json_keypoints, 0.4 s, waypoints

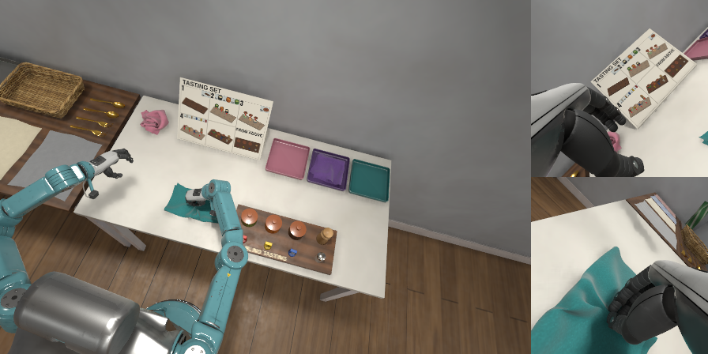R 598 -8 834, 0 1 -100, -4 100 1, 0, tips 16 44 120, 21 57 123, 4 60 123. L 582 243 1052, 31 -17 -94, -91 24 -34, 50, tips 15 -14 125, 21 -79 126, 4 -79 125. Base. Camera 186 -311 2051, 46 4 -89, 26 -96 10
{"right": {"points": [597.9, -9.5, 954.0, 598.2, -18.3, 833.9, 597.5, 1.7, 834.1], "thumb": [16.5, 43.5, 120.4], "index": [20.8, 56.8, 123.1], "middle": [4.1, 59.8, 123.2]}, "left": {"points": [545.4, 263.5, 1164.7, 550.5, 251.5, 1040.4, 613.8, 234.8, 1064.1], "thumb": [14.7, -14.3, 124.6], "index": [21.0, -78.8, 125.8], "middle": [3.9, -79.2, 125.4]}, "base": [0.0, 0.0, 0.000]}

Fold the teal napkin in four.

{"right": {"points": [598.0, -9.7, 953.0, 598.3, -18.6, 832.9, 597.5, 1.4, 833.1], "thumb": [17.6, 54.8, 116.3], "index": [20.4, 45.0, 119.5], "middle": [4.9, 53.0, 121.6]}, "left": {"points": [545.9, 263.5, 1164.5, 550.8, 251.5, 1040.2, 614.4, 234.8, 1064.0], "thumb": [14.8, -14.0, 124.6], "index": [20.9, -79.0, 125.9], "middle": [3.9, -79.2, 125.3]}}
